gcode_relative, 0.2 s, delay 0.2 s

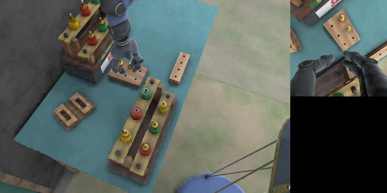R 739 -278 169, -6 -6 -100, -59 -80 9, 24, tips 0 -24 177, 15 23 178, -15 22 178. Base. Camera 425 231 944, 20 -46 -86, -90 -43 2

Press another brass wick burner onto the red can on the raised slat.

G91 G1 X18.1 Y-35.3 Z-21.0 A-0.1 B0.1 C-5.6 S23.7
